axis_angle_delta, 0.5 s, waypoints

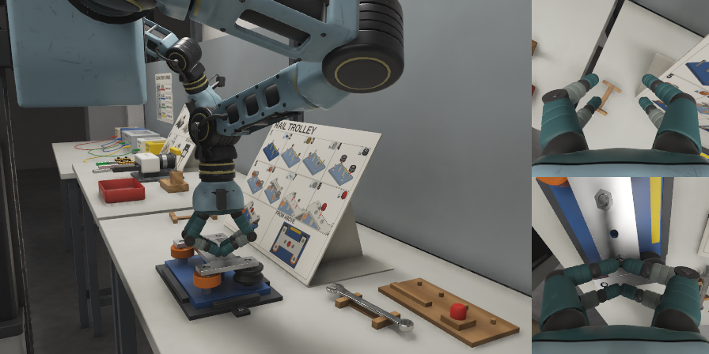R 240 -17 65, -2 -8 -100, 98 -22 0, 3, tips 19 -9 109, 19 10 109, -19 6 108, -19 -6 108. L 397 429 224, 42 20 -88, 42 -91 0, 56, tips 19 36 131, 19 -36 131, -19 -36 131, -19 36 131. Base. Camera -11 -735 353, 42 89 -19, 90 -43 0

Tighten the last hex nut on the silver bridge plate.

right position: -1.6 1.8 -0.1; rotation: 0.00 0.00 -1.00 73.8; gripper: 0.0; thumb: 0.0 0.4 -0.3; index: 0.0 -0.6 -0.4; middle: 0.0 -0.4 -0.2; ring: 0.0 0.4 -0.2
left position: 0.0 0.0 0.0; rotation: 0.97 0.16 0.17 0.1; thumb: 0.0 0.0 0.0; index: 0.0 0.0 0.0; middle: 0.0 0.0 0.0; ring: 0.0 0.0 0.0
base: 0.0 0.0 0.0
